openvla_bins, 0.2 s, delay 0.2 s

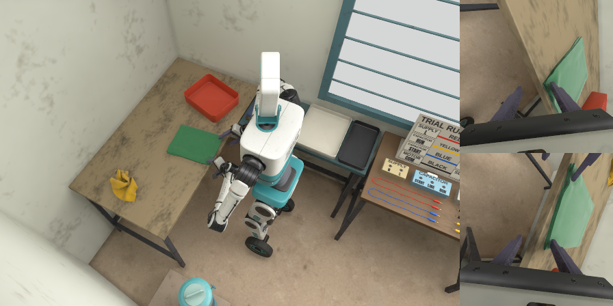R -25 -79 2164, -63 29 72, -75 -44 -48, 77. L -101 80 2070, -44 -3 90, -54 -79 -29, 76. Base. Camera 2596, -4 -52 -85

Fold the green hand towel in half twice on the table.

135 131 126 128 128 128 151 132 130 127 128 128 128 151 128 128 128
